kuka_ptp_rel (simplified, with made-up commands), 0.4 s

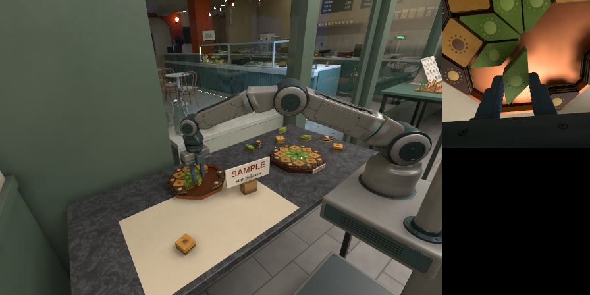R joints -44 61 -7 52 7 67 42, 577 451 923, 0 0 -100, -7 -100 0, 30. Torso joints 546. Base. Camera -89 812 1415, 72 -53 -44, -61 -79 -6

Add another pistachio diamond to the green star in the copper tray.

PTP_REL {A1 0.08, A2 1.88, A3 0.16, A4 0.07, A5 0.07, A6 -1.96, A7 -0.04}
GRIP(25.9)
